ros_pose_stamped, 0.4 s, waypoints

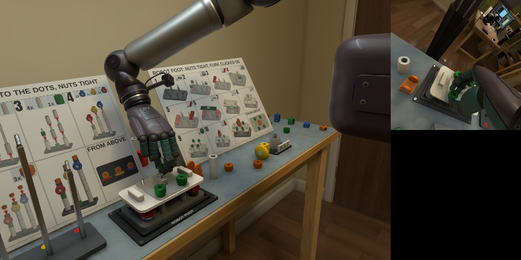R 494 108 78, 0 1 -100, -100 7 0, 14, tips 14 31 124, 24 61 125, 6 60 125, -11 43 56, -22 42 51. Base. Camera 51 398 329, 71 -63 -31, -68 -74 -6
pose: {position: {x: 0.4943, y: 0.1078, z: 0.0784}, orientation: {x: -0.681, y: 0.733, z: 0.002, w: 0.004}}
gripper: {position: 0.0141}
thumb: {thumb_x: 0.0140, thumb_y: 0.0315, thumb_z: 0.1237}
index: {index_x: 0.0241, index_y: 0.0609, index_z: 0.1253}
middle: {middle_x: 0.0064, middle_y: 0.0601, middle_z: 0.1255}
ring: {ring_x: -0.0105, ring_y: 0.0432, ring_z: 0.0558}
little: {little_x: -0.0218, little_y: 0.0416, little_z: 0.0512}
base: {forward: 0.0000, left: 0.0000, turn_left: 0.000}

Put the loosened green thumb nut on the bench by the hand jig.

pose: {position: {x: 0.4945, y: 0.1077, z: 0.0829}, orientation: {x: -0.696, y: 0.718, z: 0.000, w: 0.001}}
gripper: {position: 0.0006}
thumb: {thumb_x: 0.0150, thumb_y: 0.0429, thumb_z: 0.1204}
index: {index_x: 0.0232, index_y: 0.0550, index_z: 0.1233}
middle: {middle_x: 0.0060, middle_y: 0.0537, middle_z: 0.1226}
ring: {ring_x: -0.0103, ring_y: 0.0429, ring_z: 0.0557}
little: {little_x: -0.0214, little_y: 0.0415, little_z: 0.0512}
base: {forward: 0.0001, left: -0.0001, turn_left: 0.000}
